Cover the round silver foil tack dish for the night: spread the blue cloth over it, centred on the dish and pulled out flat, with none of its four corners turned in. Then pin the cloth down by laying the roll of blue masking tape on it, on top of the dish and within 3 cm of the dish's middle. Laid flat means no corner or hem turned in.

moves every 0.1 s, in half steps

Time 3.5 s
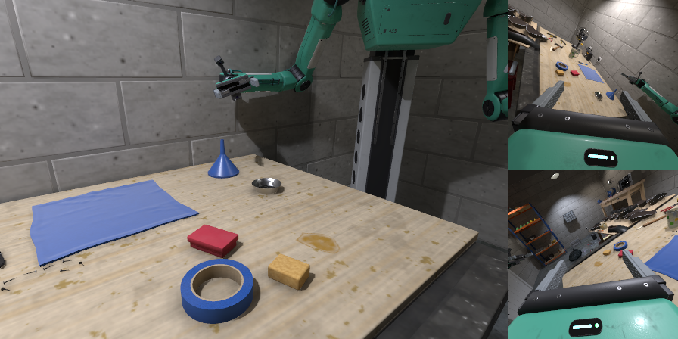C518 R489508470522508403406528481110e552499577 L641502399400507493491459591110e715523490

R501502497501502502494
R492516481503508508500
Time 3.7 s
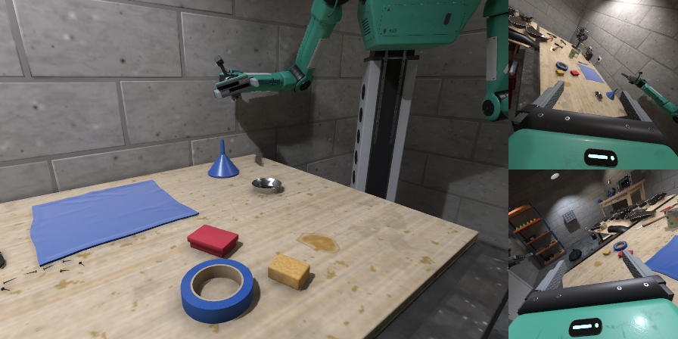C518 R488508470521508403406527482110e552499577 L641503399400507493491459591110e715523491

R483532463504516514485
R473546448507522517500
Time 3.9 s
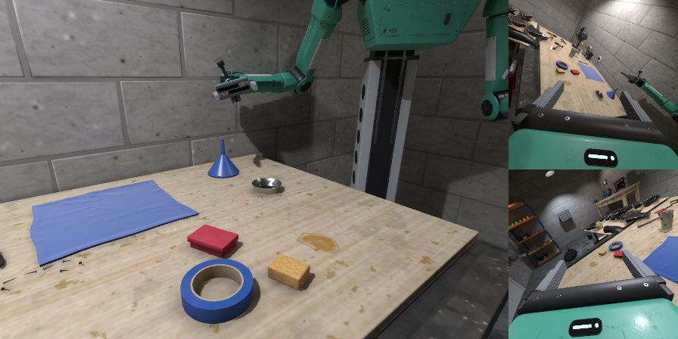C518 R487512466516510402404523487110e552501575 L641505399400507493491459591110e715523491

R469554439507526522477
R467556436509530525500
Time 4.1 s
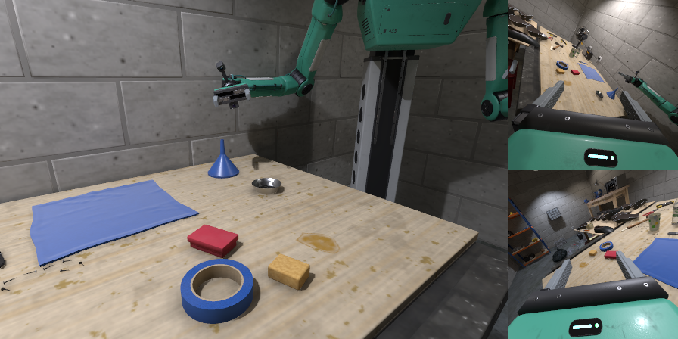C518 R483517460506514401401516496087e553504571 L641505399400507493491459591110e715523491

R464558435511530524491
R461560435512530518500
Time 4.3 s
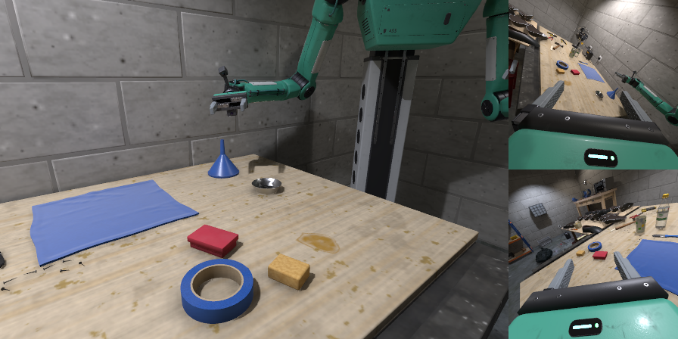C518 R480523453494517402401508507078e554508566 L641505399400507493491459591110e715523491

R458566434515528512489
R454570432519526504500e461518456
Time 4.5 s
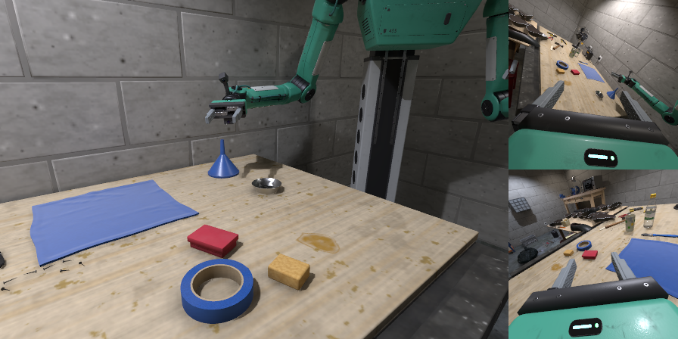C518 R475530445484522404401502517067e552511561 L641505399400507493491459591110e715523491

R450576432524524496490e443512454
R449576431526524492500e441514441
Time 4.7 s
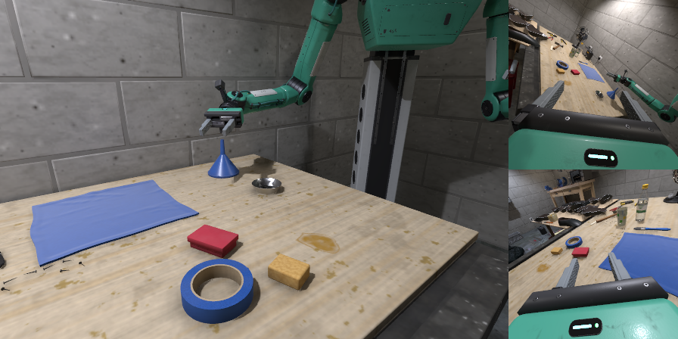C518 R470538438476529407403501525057e547512556 L641505399400507493491459591110e715523491

R447578432526524492490e462524417
R447578432526524492500e485536392
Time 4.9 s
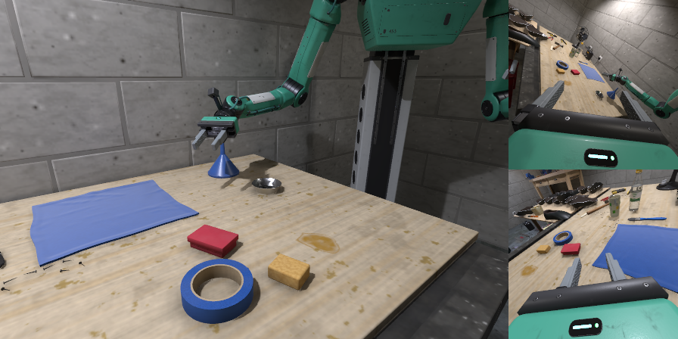C518 R464546431470538413406501533047e542514548 L641505399400507493491459591110e715523491

R448576434525524491493e502540374
R454576439523522492500e506532373
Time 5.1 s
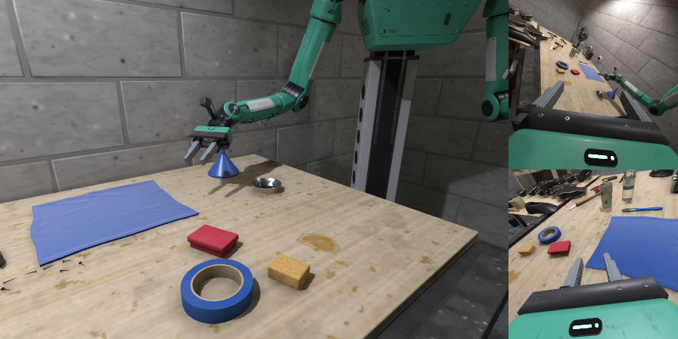C518 R459554423464546419409501541040e542518536 L641505399400507493491459591110e715523491

R459574446519518492500e503520385
R468572456511512495500
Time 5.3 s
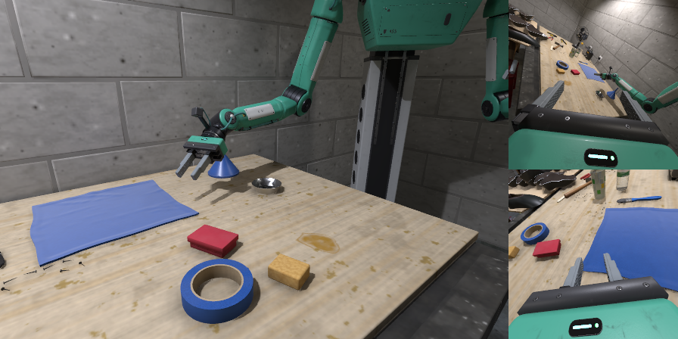C518 R454562417460552425412500547040e542520524 L641505399400507493491459591110e715523491

R476566463
R482558473
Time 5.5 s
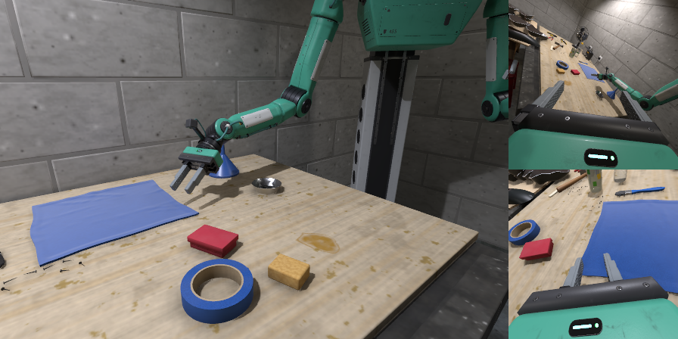C518 R452569413459554426413500549040e539520517 L641505399400507493491459591110e715523491

R485544481502500499500
R492524491
